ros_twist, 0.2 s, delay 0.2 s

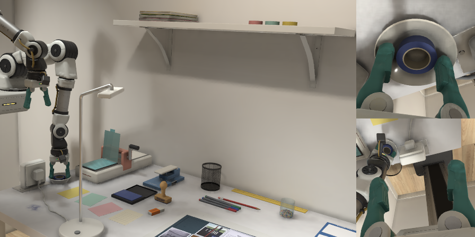R 399 52 353, 0 0 -100, 0 -100 0, 72. L 331 198 28, 0 1 -100, -71 -71 0, 49. Camera 1640 -802 627, -57 79 -21, 80 59 5

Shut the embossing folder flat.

right_twist: {linear: {x: 0.000, y: 0.000, z: 0.000}, angular: {x: 0.00, y: 0.00, z: 0.00}}
right_gripper: {position: 0.072}
left_twist: {linear: {x: 0.007, y: 0.019, z: 0.165}, angular: {x: -0.01, y: -0.02, z: 0.09}}
left_gripper: {position: 0.058}
